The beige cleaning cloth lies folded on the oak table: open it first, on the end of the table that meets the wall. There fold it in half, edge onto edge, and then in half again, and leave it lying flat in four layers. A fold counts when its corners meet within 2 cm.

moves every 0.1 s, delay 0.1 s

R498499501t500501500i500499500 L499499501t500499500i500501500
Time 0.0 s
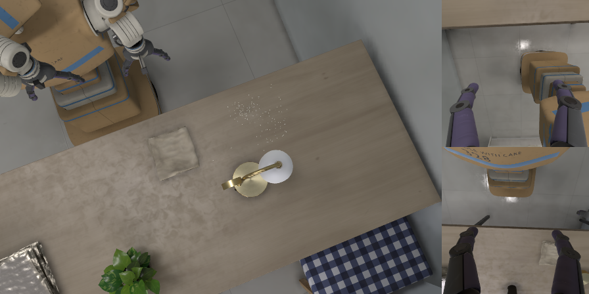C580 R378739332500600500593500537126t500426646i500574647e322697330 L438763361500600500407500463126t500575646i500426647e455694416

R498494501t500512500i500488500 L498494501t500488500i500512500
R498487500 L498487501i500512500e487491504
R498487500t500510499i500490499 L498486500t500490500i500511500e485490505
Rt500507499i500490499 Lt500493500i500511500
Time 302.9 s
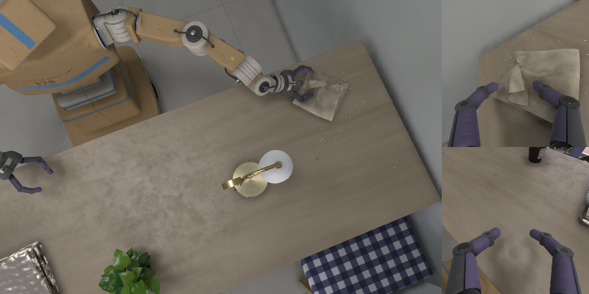C580 R352778267562570464449500414050t500467646i500533646e257741288 L583791358587547518502532405059t500538646i500462647e481754384

L504498519
L504497519
L503497518
L502497519
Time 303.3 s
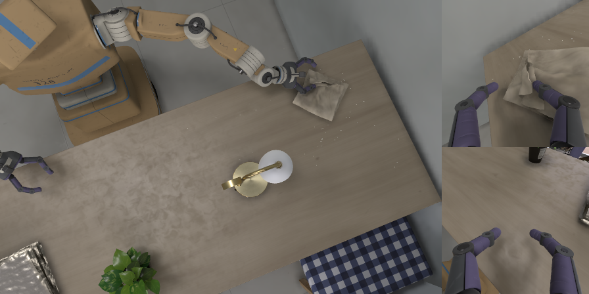C580 R352778267562570464450500414050t500467646i500533646e257741288 L585790366586547517502532405059t500538646i500462647e482755391

L501497519
L501497519
L501497520
L501497520
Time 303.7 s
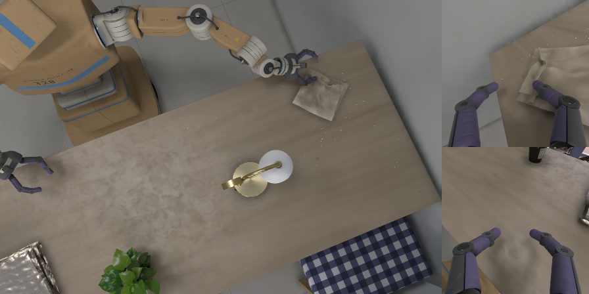C580 R352778267562570464449500414050t500467646i500533646e257741288 L586790374586547517502531405059t500538646i500462647e483755399

L500494519
L500490519
L500482518
L499476516
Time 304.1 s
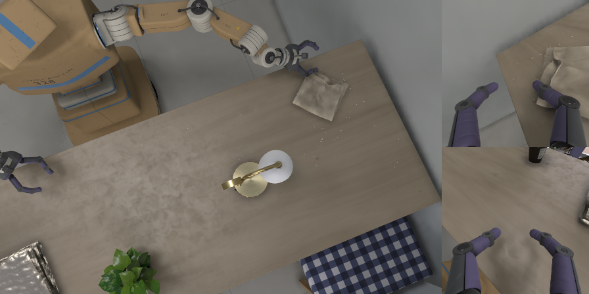C580 R352778267562570464449500414050t500467646i500533646e257741288 L587787381586547517502531405059t500538646i500462647e484755406

L496475503496500500500
L494478487493501500500
L491481473490501500500
L490483468489501500500
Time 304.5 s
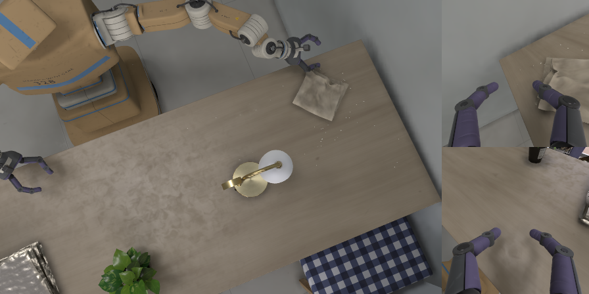C580 R352778267562570464449500414050t500467646i500533646e257741288 L585778377586549512501523403059t500538646i500462647e483752405

L489483465488501500500
L489484465488501500500
L489484465488501500500
L490485468489501500500
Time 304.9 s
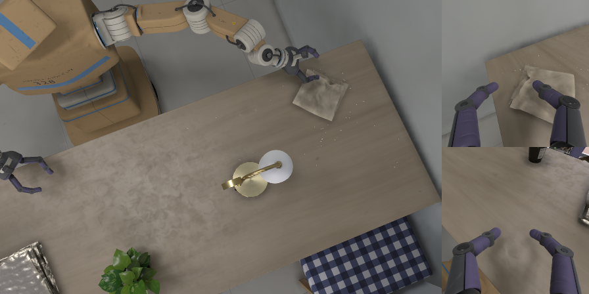C580 R352778267562570464449500414050t500467646i500533646e257741288 L582773362587550503499506400059t500538646i500462647e482748398

L493489479493501500500
L496495493497500500500
hold
hold
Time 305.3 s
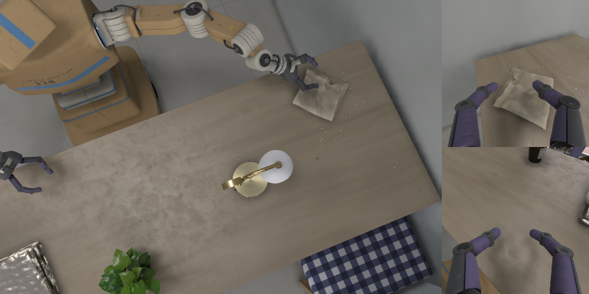C580 R352778267562570464449500414050t500467646i500533646e257741288 L580770357586550499499499400059t500538646i500462647e481747395

L499498501
hold
hold
L498498501
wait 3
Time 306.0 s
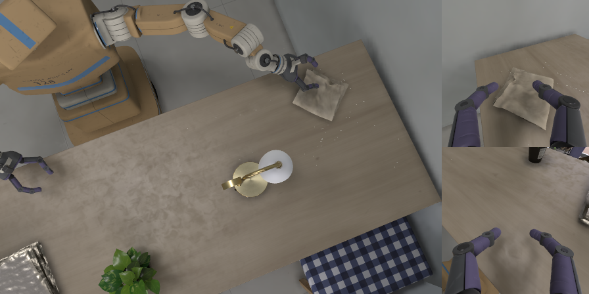C580 R352778267562570464449500414050t500467646i500533646e257741288 L580770357587550499499500400059t500538646i500462647e481747395

hold
hold
hold
hold
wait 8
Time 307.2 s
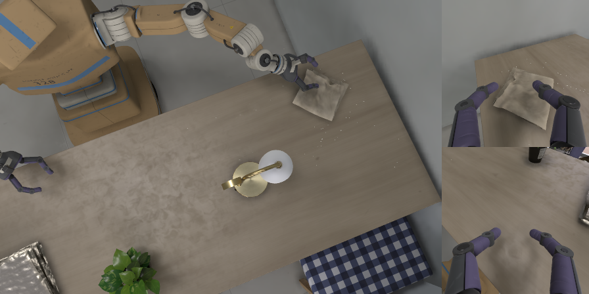C580 R352778267562570464449500414050t500467646i500533646e257741288 L580770357587550499499500400059t500538646i500462647e481747395

hold
hold
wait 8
L503501505493498500500t500496500i500504500
L508504509485496501500t500488500i500512500
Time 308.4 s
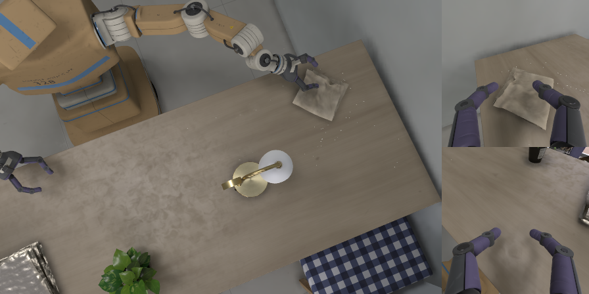C580 R352778267562570464449500414050t500467646i500533646e257741288 L581771357586550498500496400058t500538646i500463647e481747396

L511505512481494501500t500488500i500512500
L511504511481494501500t500488500i500512500
L510505510481495501500t500497499i500504499
L511506510480495500500t500493498i500510497
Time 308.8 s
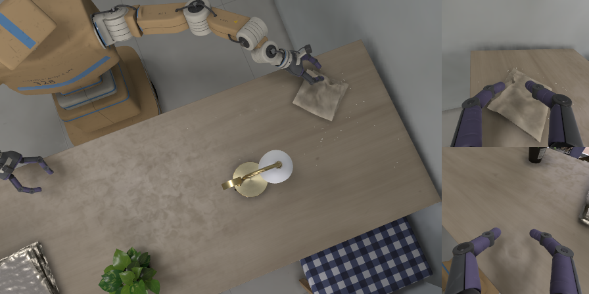C580 R352778267562570464449500414050t500467646i500533646e257741288 L586774361586551491509469405031t500524646i500476647e483750400

L511505511481494500500t500497499i500503499
L510505511481494501500t500493499i500509498
L510504510481495501500t500500501i500500502
L510505510481495500500t500498500i500504500
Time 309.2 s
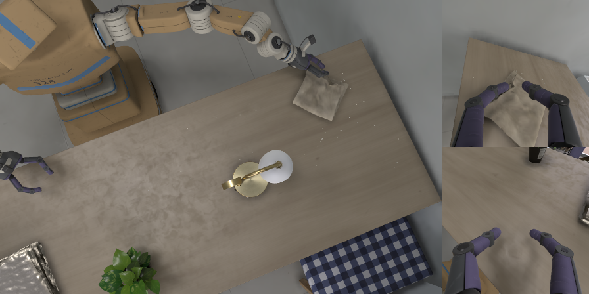C580 R352778267562570464449500414050t500467646i500533646e257741288 L591777365586549485517445418019t500518645i500483645e483754403

L511505511481495501500t500502501i500497501
L511506511481494501500i500498501
L510505510481494501500
L510505510481494500500
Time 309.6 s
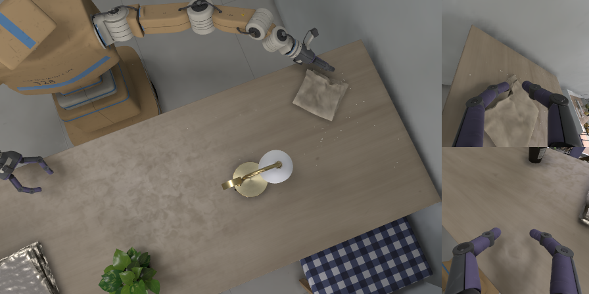C580 R352778267562570464449500414050t500467646i500533646e257741288 L596780369587545479524425438023t500520646i500481647e484757403

L510505510481495500500
L510507511481495501500
L508506509483495501500
L507503507486495500500e499505477
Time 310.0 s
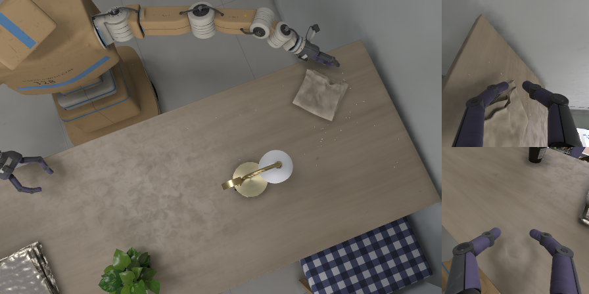C580 R352778267562570464449500414050t500467646i500533646e257741288 L601783373588540475529412462023t500520646i500480647e484759398

L505501507488496500500e500506487
L502500504493498501500e500506495
Le500505497
L499498500500501501500e500505495
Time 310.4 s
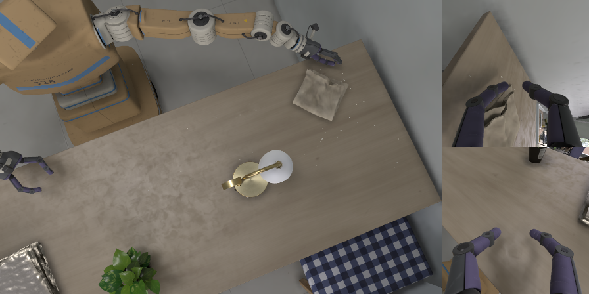C580 R352778267562570464449500414050t500467646i500533646e257741288 L603784374589537474530409473023t500520646i500480647e484760395

Le500504496
hold
hold
hold
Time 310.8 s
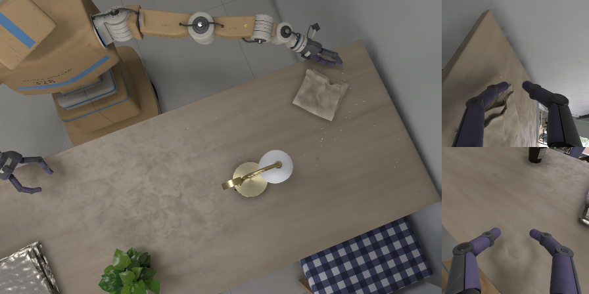C580 R352778267562570464449500414050t500467646i500533646e257740288 L603784374589537473530409473023t500520646i500480647e484761395

hold
hold
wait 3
L497497501
hold
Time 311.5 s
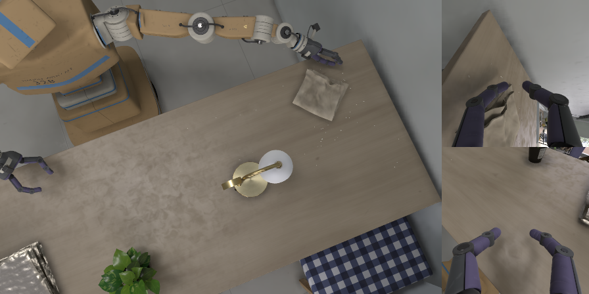C580 R352778267562570464449500414050t500467646i500533646e257740288 L603784374589537473530409472023t500520646i500480647e484761395

hold
L497498501
hold
hold
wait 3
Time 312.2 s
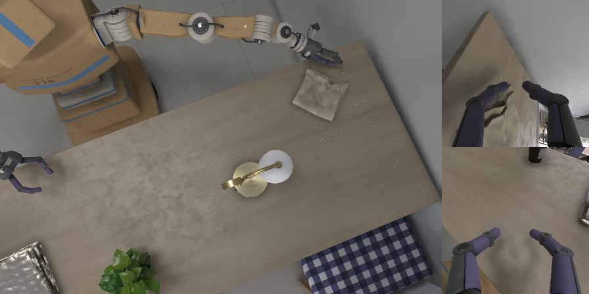C580 R352778267562570464449500414050t500467646i500533646e257740288 L603784374589538473530409472023t500520646i500480647e484761395

hold
hold
hold
hold
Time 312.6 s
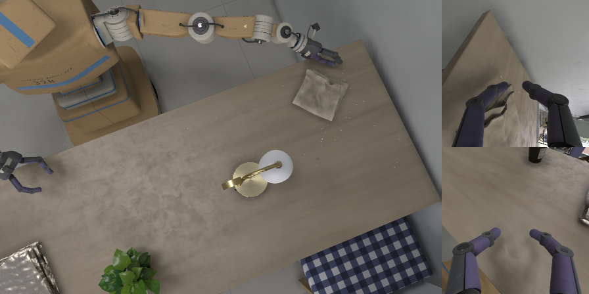C580 R352778267562570464449500414050t500467646i500533646e257740288 L603784374589538473530409472023t500520646i500480647e484761395

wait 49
L493498495506502498500e501495524
L487495488512504496500e502494539
L482491483516506495500
L482490482517507495500
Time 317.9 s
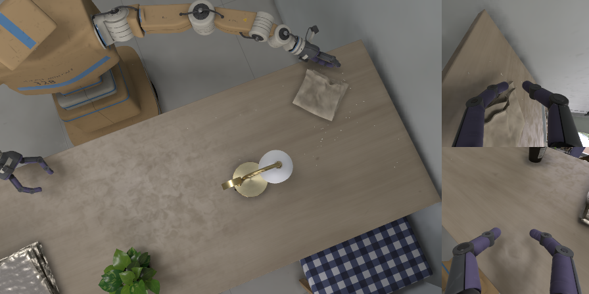C580 R352778267562570464449500414050t500467646i500533646e257741288 L600783370589537474525412459023t500520646i500480647e484759407

L483493481517507495500
L483493481517507495500
L483493482518507495500
L483494482518507495500
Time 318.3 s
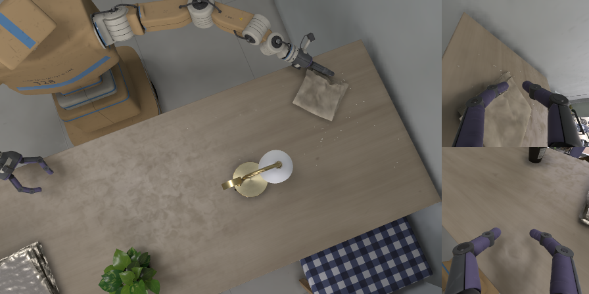C580 R352778267562570464449500414050t500467646i500533646e257741288 L593780362589537475514425436023t500520646i500480647e484758411

L485496481517507495500
L487499480517507495500
L488501479517507495500
L489503479517507495500
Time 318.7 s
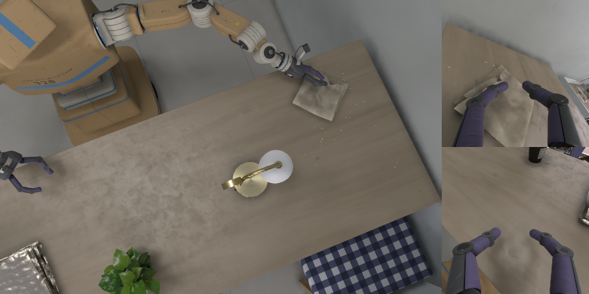C580 R352778267562570464449500414050t500467646i500533646e257741288 L588781354590537476502443418023t500520646i500480647e484757409

L489504479517508494500
L489503478517508494500e502501487
L489504479517507495500
L489504479517507495500
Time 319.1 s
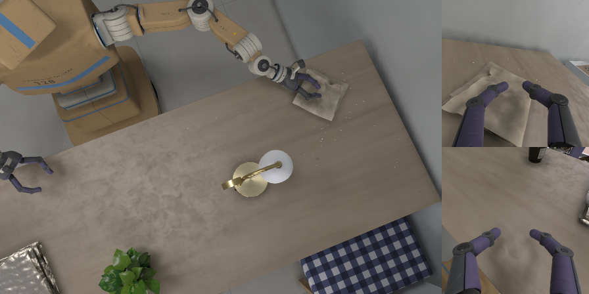C580 R352778267562570464449500414050t500467646i500533646e257740288 L584783345590536476489465407023t500520646i500480647e484757405

L490505480517507495500
L491506483515506495500
L495510491510504497500
L499513499
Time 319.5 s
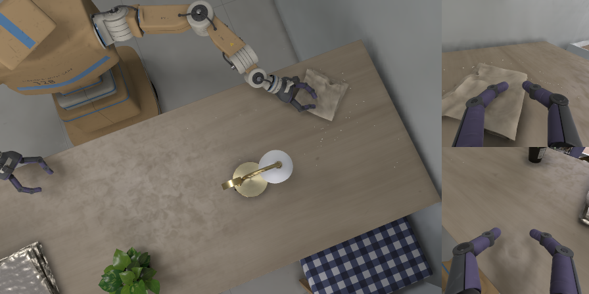C580 R352778267562570464449500414050t500467646i500533646e257740288 L581787337590536475479486403023t500520646i500480647e484756400

L502515505
L503514507
L505508508
L506503510
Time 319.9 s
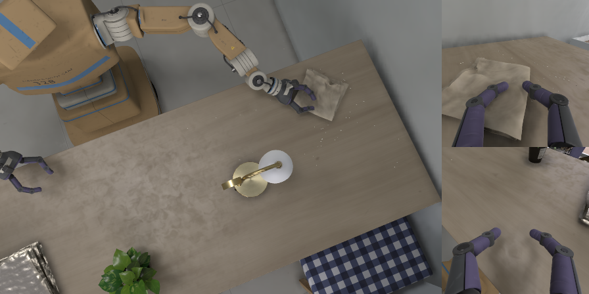C580 R352778267562570464449500414050t500467646i500533646e257740288 L583793339590536475479487403023t500520646i500480647e484759401

L507499510
L508499511
L509498511
L508498511
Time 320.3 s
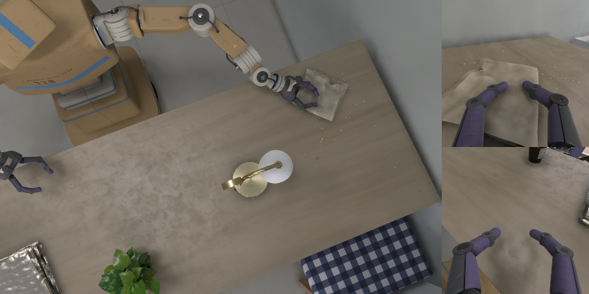C580 R352778267562570464449500414050t500467646i500533646e257740288 L587793343590536475479487403023t500520646i500480647e484760401

L508498510
L508498511
L509498510
L508498510
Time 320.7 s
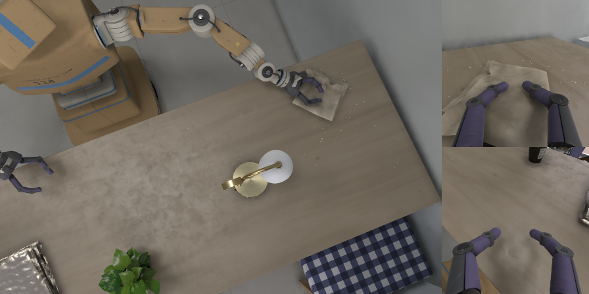C580 R352778267562570464449500414050t500467646i500533646e257740288 L592794348590536475479487403023t500520646i500480647e484760400

L507498510
L507497510
L507498509
L506498508
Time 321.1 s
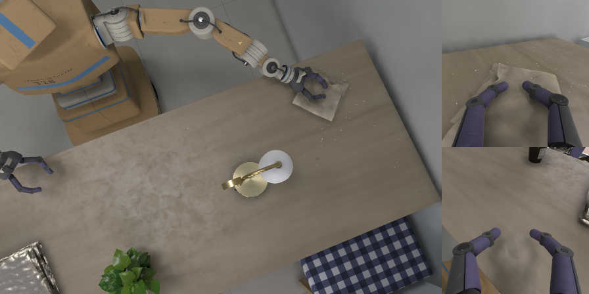C580 R352778267562570464449500414050t500467646i500533646e257740288 L596794352590536475479487403023t500520646i500480647e484761399

L506498509
L506497509
L506496508
L504494508
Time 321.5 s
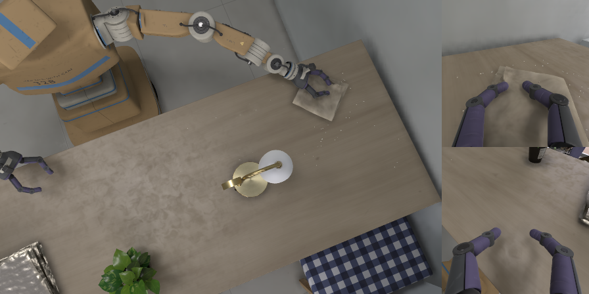C580 R352778267562570464449500414050t500467646i500533646e257740288 L599794354590536475479487403023t500520646i500480647e484762395

L501488507
L498481507
L492477507499499501500
L485476505498497502500
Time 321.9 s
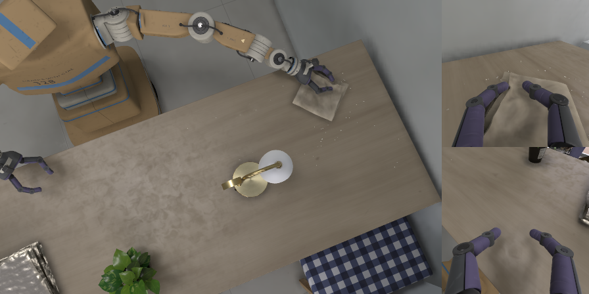C580 R352778267562570464449500414050t500467646i500533646e257740288 L599788357590536475479486403023t500520646i500480647e484760398

L478477505497495503500
L472477504496494505500
L470477504495493506500
L471478504495492506500
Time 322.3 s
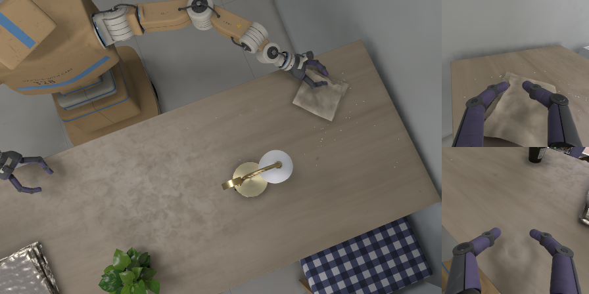C580 R352778267562570464449500414050t500467646i500533646e257741288 L589779358589540480488480403023t500520646i500480647e483755409

L479484504497494505500
L490491502
hold
hold
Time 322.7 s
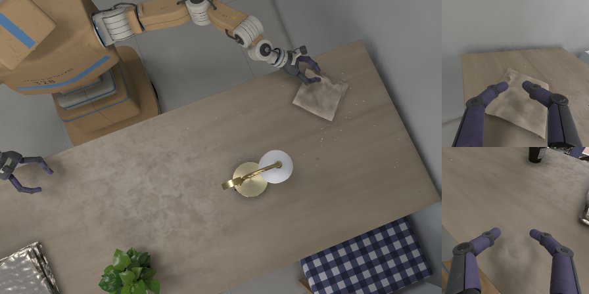C580 R352778267562570464449500414050t500467646i500533646e257741288 L584776359588544484494477403023t500520646i500480647e483754410

hold
hold
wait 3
L503500507493500501500t500508500i500492500
L508502514485499502500t500518500i500482500
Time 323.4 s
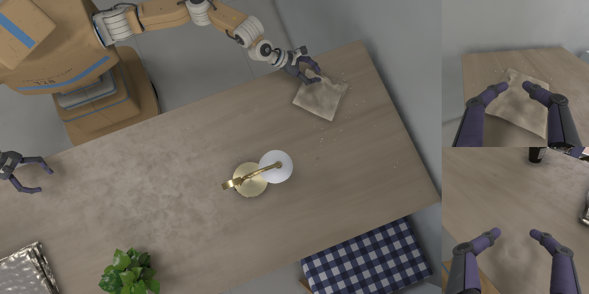C580 R352778267562570464449500414050t500467646i500533646e257740288 L584776360588544482494473404027t500522646i500479647e483754411

L511504519482498503500
L511504519481498503500
L511504518481499503500
L511504519481499503500
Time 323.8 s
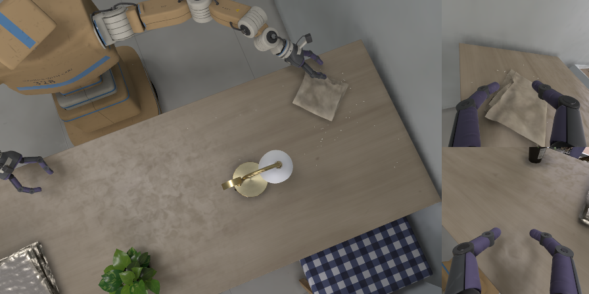C580 R352778267562570464449500414050t500467646i500533646e257741288 L590779368586542472499446416058t500538646i500463647e483759416

L511503518481499503500
L511503518481498503500
L510504518482498503500
L510504518482499503500
